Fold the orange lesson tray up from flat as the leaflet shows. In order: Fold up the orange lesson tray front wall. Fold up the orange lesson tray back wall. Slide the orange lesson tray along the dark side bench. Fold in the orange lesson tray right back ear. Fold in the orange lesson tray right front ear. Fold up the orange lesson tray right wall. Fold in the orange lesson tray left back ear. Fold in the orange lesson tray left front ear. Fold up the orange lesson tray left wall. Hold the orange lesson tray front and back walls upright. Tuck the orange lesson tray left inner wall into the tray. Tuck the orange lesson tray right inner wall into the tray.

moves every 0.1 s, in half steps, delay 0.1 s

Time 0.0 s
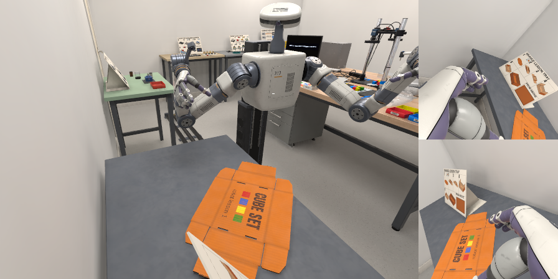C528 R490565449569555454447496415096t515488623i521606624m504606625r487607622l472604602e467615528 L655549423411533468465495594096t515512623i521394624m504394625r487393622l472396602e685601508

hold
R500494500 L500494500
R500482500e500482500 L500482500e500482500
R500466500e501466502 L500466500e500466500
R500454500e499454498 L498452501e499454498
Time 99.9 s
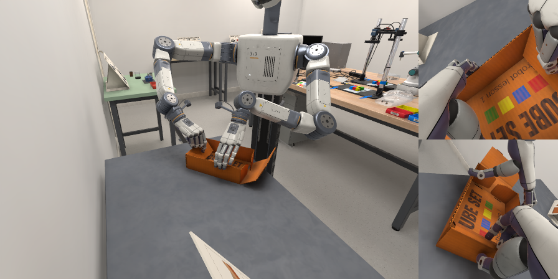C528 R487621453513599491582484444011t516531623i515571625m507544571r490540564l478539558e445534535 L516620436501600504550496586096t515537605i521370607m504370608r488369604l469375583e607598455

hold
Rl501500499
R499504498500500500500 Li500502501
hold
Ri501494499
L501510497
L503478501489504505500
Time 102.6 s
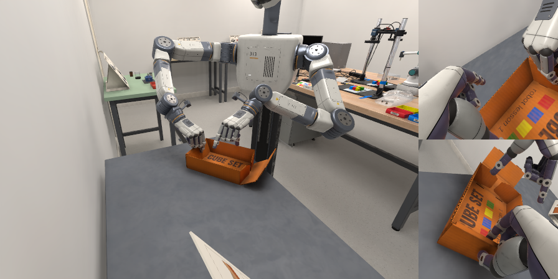C528 R486622453513599491582484445003t516536623i515564625m507544567r490541560l478540554e445534535 L515605433479596482573528562074t516513623i516394623m506455578r490459572l478461565e621594451

L499502498500502500500t500493502i500507502r501500495l501500497
R502502499501500502500t502521491i503477491m500500499r500500499l501501499 L498506494500508500500t500487502i500511502
R504502498502500504500t502522491i503476490 L497510488499512503500t500488501i500513501
Rt502523490i504475490r500500499 L496512484499514503500t500490500i500512500
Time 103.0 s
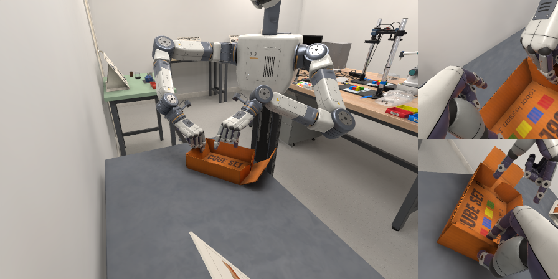C528 R487622453512599492582485445002t516537623i515564625m507544566r490542559l479541554e445534535 L514606433478596483576528559058t515503625i515404626m506457575r490459567l479461560e622594451

Rt503524489i505474489m500501499l500500499 L496514484499516503500t500492499i500510499
Rt503526489i505473489r500500499 L494512485497516503500t500490500i500511500
L495514487498514505500t500488500i500512500
Rt503527487i505471487m500500499r500501499 L495520489500512504500t500489500i500512500
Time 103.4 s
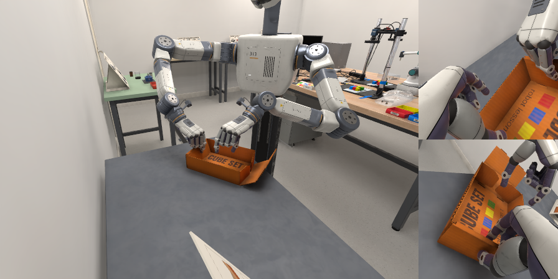C528 R487622453511599492582486445002t516537623i515563625m507545565r490542558l478541553e446533534 L513609430474595484581530550039t515491625i515418625m506457575r491459566l479461560e625593451

Rt503528487 L497532488499510503500t500490500i500512500
Rt503529486i505470486r500501499l500501499 L498550490498508501500t500491500i500512500
Rt502529485i504468485m500500499 L500564496t500491500i500512500
Rt503530484i505468484r500500499 L502564499t500490500i501511500
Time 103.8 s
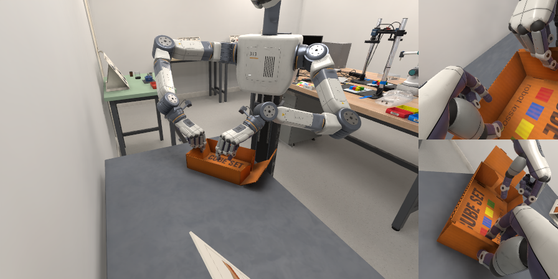C528 R487622453512599492582486444002t517537623i516563625m507545564r490543557l478541552e446533534 L512617428472595485584532544018t515478625i515433626m506457574r491459566l479461560e628594452

L503562501t500489500i500506500
L499556503t500496499
L497546503t501490497i502512496m500500498r500500498l500500499
L501534502t502481493i504523490m500500497r499500497l500500497e502506506
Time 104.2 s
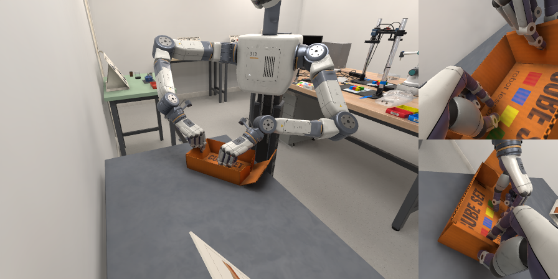C528 R487622453511599492582486445002t516537623i515563625m507545564r490543557l478542551e446533534 L512628428471594485584533544001t515465623i516442626m506457574r491459566l479461560e629599456

Lt504473488i506531483m500500497
Li505527484m500500497r500500497l501500497
Lm500500497r500500497l501499497
R501502497503500501500t502523490i504477491m500500499 Lt504485494i504523488m500500497
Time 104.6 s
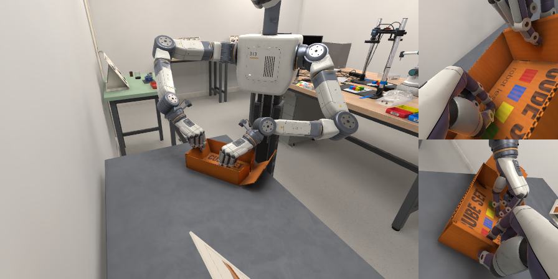C528 R487622453511599492582486444002t516537623i515563625m507545564r490543557l478542551e446533534 L512629429471594485584533543000t513455619i518449623m506457570r490460562l479461556e629599456

R505506496508502509500t501507498i501493498m500500499e511484485 L500522496t502507504i499499501m500500504r500500504l500500504
R507512495515502520500t500499500i500501500m500500501e520478470 L501526493t503497501i501508497m500500503r500500502l500500503
R508518494516502523500t500497500i500503500m500500501e529470460 L501530493t502506504i500500499m500500504r500500504l500500504
R506520493516502522500i500503500e532470458 L501534493t502511505i499496500m500500502l500500502
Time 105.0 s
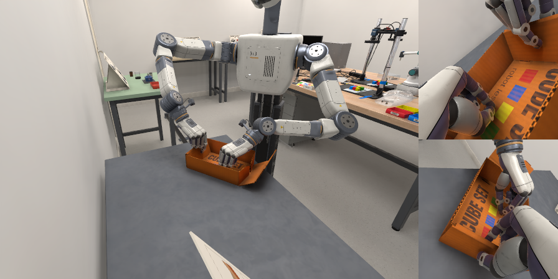C528 R487622453502600498582497443006t515534624i515564625m507545563r490543557l478542551e448530531 L513629429470594485584534543000t514454620i516446625m506457572r490460564l479461558e629599456

R495504493499500498500e497504503 L498506494502500499500t502513506
Lt502516506
Rt501504499 Lt501518506i500501500
Rt501503499 L500512500t501517504
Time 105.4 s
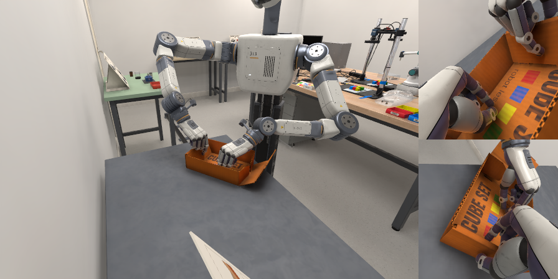C528 R487623453501600499582499443010t516531624i515569625m507545564r490543557l478542551e449529529 L512628428470594485584534543000t515457623i516442625m506457574r490460566l479461560e629599456

Rt501503499i500497500 Lt501517504
Rt499499500i500499500m499499508r500498508l501498507 Lt501518504
Rt499507498i501492498m499499509 Lt500519504
Rt501519494i503480494m500499505r500499504l501499504 Lt500520504
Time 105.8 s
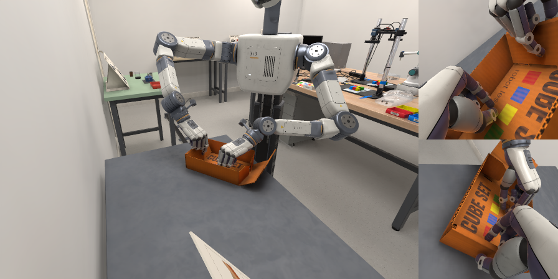C528 R487623453501600499582499443010t516531624i515569625m506544568r490541561l479540555e449529529 L512628428469594485583534543000t516459623i516443625m506457574r490460566l479461560e629598456

Rt503530487i505469487m500501499r500501498l500500498 Lt500521503
R499502498t504532485i505471487m500500497r500500497
Rt504533485m500500497r500500497 Lt500522503
R500498500m500500497r500500497l501501498 L503516503t500522504
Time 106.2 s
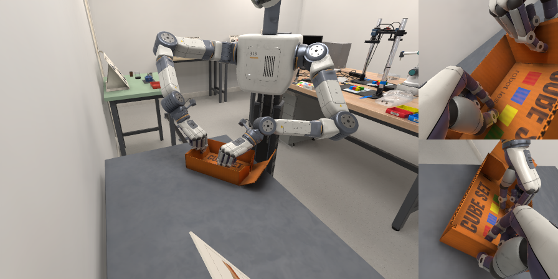C528 R487623453501600499582499443004t516534623i516562624m506544568r490541561l479540555e449529529 L512628428469594485583534543000t516461623i516443625m506457574r490460566l479461560e629598456

R502496499503500501500m500500497l501501498
R501494497503502501500m500500497r500501497l500501498e499498503 Lt500522504
R501492497e496502506
R499492498t505532484m500501499r499501498l500501498e497502503 Lt499521503
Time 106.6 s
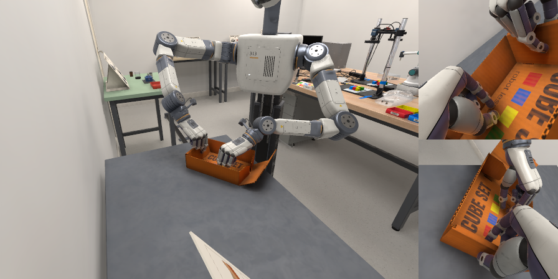C528 R487622453500600500582500442003t515535623i516562624m506544564r490542558l479541553e449529529 L512628428469594485583534543000t516463624i516443625m506457574r490460566l479461560e629598456

hold
hold
Lt500521503
hold
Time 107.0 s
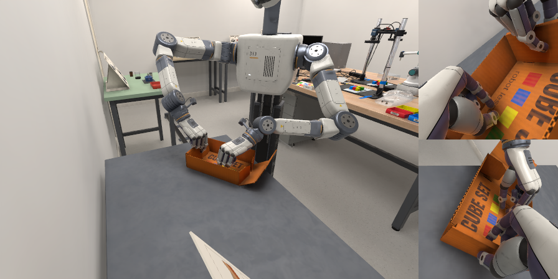C528 R487622453500600500582500442002t516536623i516562623m507545563r490542556l478542551e448529530 L512627428469594485583534543000t515463624i516443625m506457574r490460566l479461560e629598455

R499496498498500494500 Lt500522503
R499496498493500488500
R497496497489500485500
R497496497489500485500i504476490m500501499r500501499
